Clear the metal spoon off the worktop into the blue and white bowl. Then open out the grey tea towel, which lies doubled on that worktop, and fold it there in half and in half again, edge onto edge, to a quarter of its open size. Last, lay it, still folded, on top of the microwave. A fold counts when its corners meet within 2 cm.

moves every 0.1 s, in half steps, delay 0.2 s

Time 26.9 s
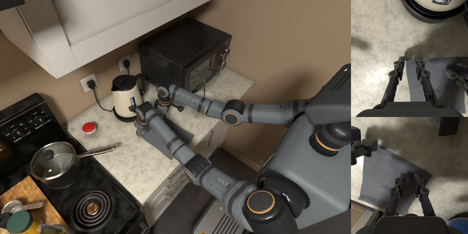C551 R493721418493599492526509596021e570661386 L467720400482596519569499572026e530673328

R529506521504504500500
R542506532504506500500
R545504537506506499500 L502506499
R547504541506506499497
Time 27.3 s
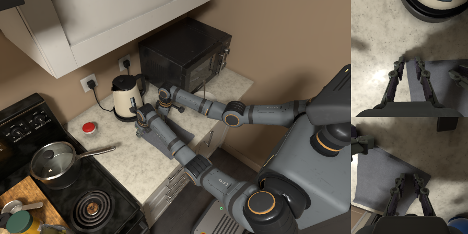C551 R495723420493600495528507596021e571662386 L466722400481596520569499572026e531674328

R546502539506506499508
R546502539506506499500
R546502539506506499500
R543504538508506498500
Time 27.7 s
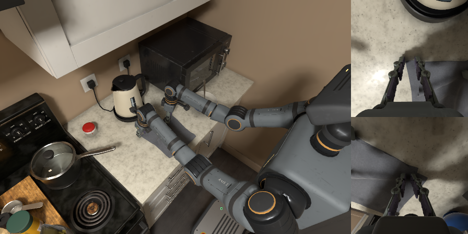C551 R501723425493600498530505595017e576670386 L466722400481596520569499572026e531674328

R541504535
R529504525505504497500
R519504515
hold
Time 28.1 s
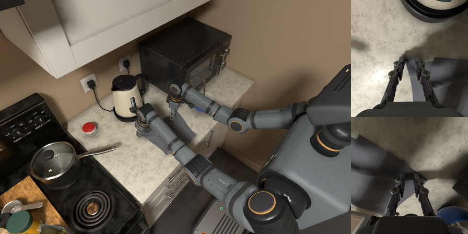C551 R508723432493600502534501594020e580674386 L466722400481596520569499572026e530674328

hold
hold
L504498491
L508492485
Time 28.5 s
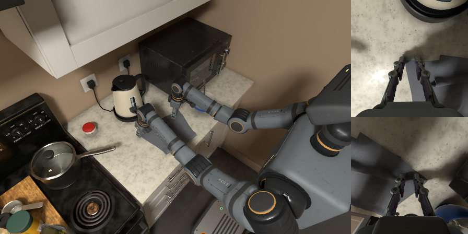C551 R510723433493600503535500594020e581675387 L466722401481596520569499572026e530674328

L509498484
L507504487
L505508493
hold
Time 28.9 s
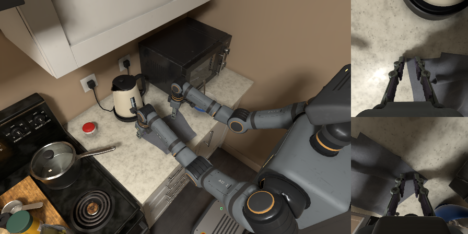C551 R509723433493600503535500594020e581675387 L467722399481596519569499572026e532676327

hold
L503506496498500501474
hold
hold
hold
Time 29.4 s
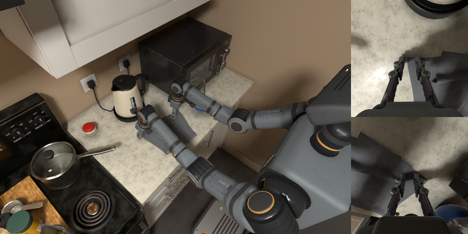C551 R509723433493600503535500594020e581675387 L467722398480596520569499572026e532676326

hold
hold
hold
hold
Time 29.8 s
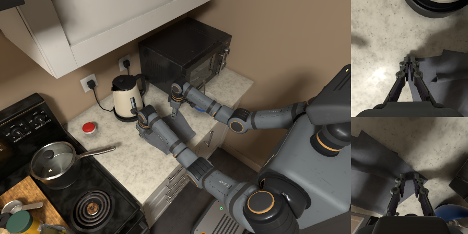C551 R510723433493600503535500594020e581675387 L468723398480596519569500572002e533677326

R508504498 L494492485498488496500
R513504495 L489482470499476494500
R519504492 L483474455500464491500
R522504491 L483472446500460491500
R524504490 L486476440497460490500
